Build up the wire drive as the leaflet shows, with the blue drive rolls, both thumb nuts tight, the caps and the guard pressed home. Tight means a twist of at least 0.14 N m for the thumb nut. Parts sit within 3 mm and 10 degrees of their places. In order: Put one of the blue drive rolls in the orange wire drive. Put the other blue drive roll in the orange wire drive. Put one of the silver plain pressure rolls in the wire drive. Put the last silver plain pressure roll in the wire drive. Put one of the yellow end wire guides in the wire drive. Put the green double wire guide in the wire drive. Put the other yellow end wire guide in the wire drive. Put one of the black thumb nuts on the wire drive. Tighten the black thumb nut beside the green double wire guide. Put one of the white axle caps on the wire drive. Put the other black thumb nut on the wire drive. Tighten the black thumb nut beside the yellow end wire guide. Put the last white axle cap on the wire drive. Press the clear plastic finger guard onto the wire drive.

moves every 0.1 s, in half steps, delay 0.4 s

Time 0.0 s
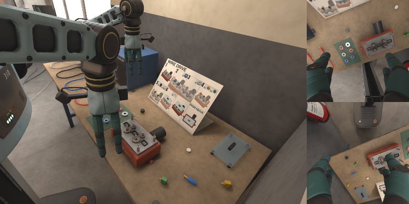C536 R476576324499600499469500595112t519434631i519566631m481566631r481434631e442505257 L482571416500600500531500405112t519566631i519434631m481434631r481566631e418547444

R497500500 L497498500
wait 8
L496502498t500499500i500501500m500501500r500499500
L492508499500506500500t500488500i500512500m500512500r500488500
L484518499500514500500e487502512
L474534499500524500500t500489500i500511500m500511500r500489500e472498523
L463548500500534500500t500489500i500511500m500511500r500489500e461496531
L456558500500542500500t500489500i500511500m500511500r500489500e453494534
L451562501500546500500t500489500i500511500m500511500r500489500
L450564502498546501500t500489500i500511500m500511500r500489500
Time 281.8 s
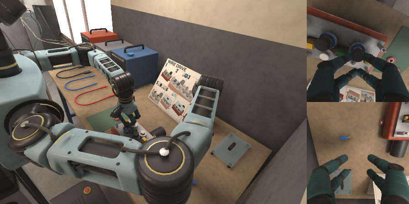C536 R546613355499600499432500573040t519472631i519528631m481528631r481472631e509562287 L480627387507599512416499554016t518516630i519483630m481494626r481504626e424569437

hold
Lt500488495i501522490m500512493r500488493
Lt500501500i500500501m500501500r500501500
L498498501t500502500i500498500m500498500r500502500
L497496502500496497500t500504500i500496500m500496500r500504500
L494494502500484497500t500508500i500492499m500489502r500512502
L492492503500466500500t500509500i500491499m500487503r500515503
L488494504500440500500t501505501i500495500m500487504r500514504
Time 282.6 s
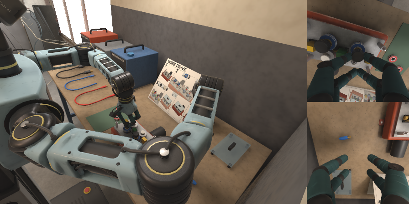C536 R546613355499600499432500573040t519472631i519528631m481528631r481472631e509562287 L481627387507599512417499556020t518518630i519482631m481493627r481506626e424569437

L485496503500418500500m500490503r500510503
L482498503500404500500r500506502
L480498500500398500500t500499500m500496501r500504501
L480498497500396500500
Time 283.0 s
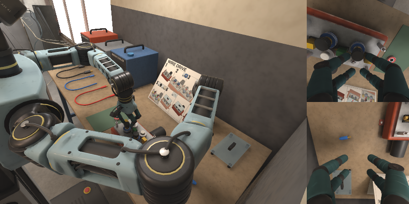C536 R546613355499600499432500573040t519472631i519528631m481528631r481472631e509562287 L480626388506599512411500546036t518526630i519474630m481483629r481517628e424568437

L480498497500396500500
L484498495500396500500
L484498495500396500500
L485498493500394500500
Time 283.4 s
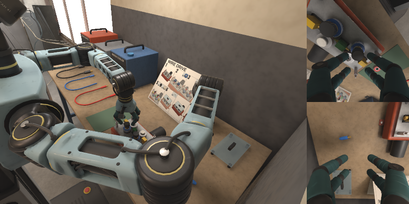C536 R546613355499600499432500573040t519472631i519528631m481528631r481472631e509562287 L478626388500599514400500503037t519526631i519473631m481476631r481524631e425568436

L487500492500394500500
L489500488500394500500
L492498486500396500500
L494498485500396500500
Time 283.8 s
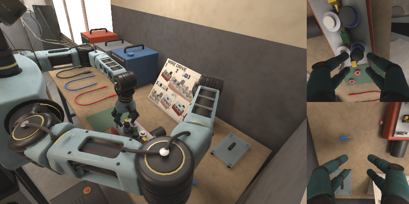C536 R546613355499600499432500573040t519472631i519528631m481528631r481472631e509562287 L475626387492599511415499447036t519526631i519473631m481475631r481525631e425569435

L495500484500396500500
L497500482500396500500e500516500
L498500484501396502500
L501500484500394500500
